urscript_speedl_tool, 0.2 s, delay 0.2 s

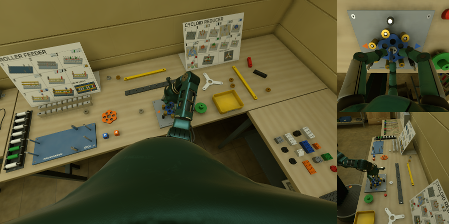R 26 725 440, 0 100 0, 97 0 -23, 34, tips 0 -25 153, 22 13 153, -22 13 153. Base. Camera 792, 0 88 48, 100 0 0

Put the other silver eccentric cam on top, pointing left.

speedl(in_tool([-0.159, -0.192, -0.044, -0.04, -0.01, -0.24]), a=5)
rq_move(193)
set_thumb([0.000, -0.011, 0.000])
set_index([0.009, 0.005, -0.002])
set_middle([-0.005, 0.006, 0.000])
set_base([0.000, 0.000, 0.00])
